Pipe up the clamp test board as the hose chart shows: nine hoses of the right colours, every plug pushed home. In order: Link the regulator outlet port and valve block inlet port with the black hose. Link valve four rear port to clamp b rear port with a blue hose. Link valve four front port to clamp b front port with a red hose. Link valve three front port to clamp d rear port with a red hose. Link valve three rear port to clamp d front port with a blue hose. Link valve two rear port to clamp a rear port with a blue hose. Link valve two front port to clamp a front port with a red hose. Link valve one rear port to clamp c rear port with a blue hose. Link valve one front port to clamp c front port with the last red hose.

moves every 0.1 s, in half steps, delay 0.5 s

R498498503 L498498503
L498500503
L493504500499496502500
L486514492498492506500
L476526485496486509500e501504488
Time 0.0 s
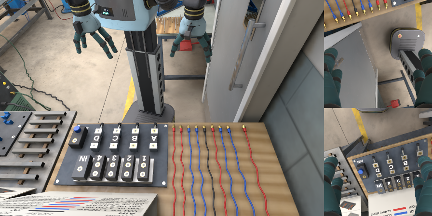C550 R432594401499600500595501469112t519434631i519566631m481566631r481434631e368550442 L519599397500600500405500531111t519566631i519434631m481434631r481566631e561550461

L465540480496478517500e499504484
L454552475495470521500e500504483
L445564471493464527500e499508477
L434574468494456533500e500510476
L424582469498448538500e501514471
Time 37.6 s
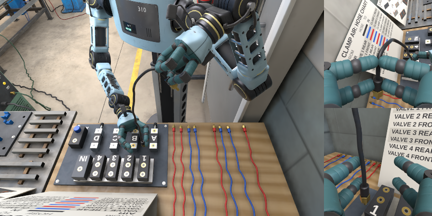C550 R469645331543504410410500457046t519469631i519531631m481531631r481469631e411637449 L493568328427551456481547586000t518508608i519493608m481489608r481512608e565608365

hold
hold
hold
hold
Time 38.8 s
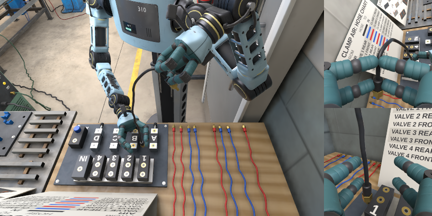C550 R469645331543504410410500457046t519469631i519531631m481531631r481469631e411637449 L493568328427551456481547586000t518508608i519493608m481489608r481512608e565608365

hold
hold
hold
hold
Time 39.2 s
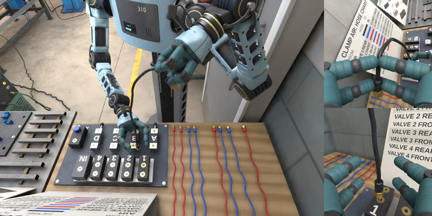C550 R469645331543504410410500457046t519469631i519531631m481531631r481469631e411637449 L493568328427551456481547586000t518508608i519493608m481489608r481512608e565608365

hold
hold
hold
hold
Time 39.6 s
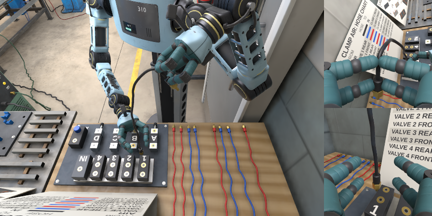C550 R469645331543504410410500457046t519469631i519531631m481531631r481469631e411637449 L493568328427551456481547586000t518508608i519493608m481489608r481512608e565608365

hold
hold
hold
hold
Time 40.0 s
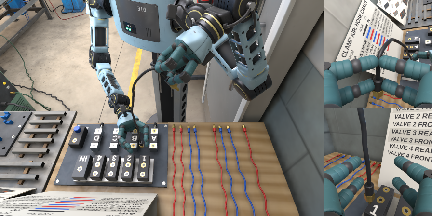C550 R469645331543504410410500457046t519469631i519531631m481531631r481469631e411637449 L493568328427551456481547586000t518508608i519493608m481489608r481512608e565608365

hold
hold
hold
hold
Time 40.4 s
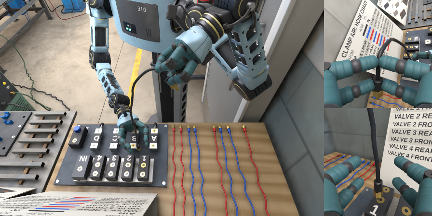C550 R469645331543504410410500457046t519469631i519531631m481531631r481469631e411637449 L493568328427551456481547586000t518508608i519493608m481489608r481512608e565608365

hold
hold
hold
hold
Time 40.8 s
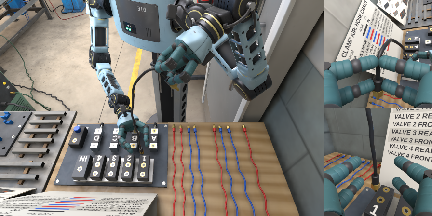C550 R469645331543504410410500457046t519469631i519531631m481531631r481469631e411637449 L493568328427551456481547586000t518508608i519493608m481489608r481512608e565608365

hold
hold
hold
hold
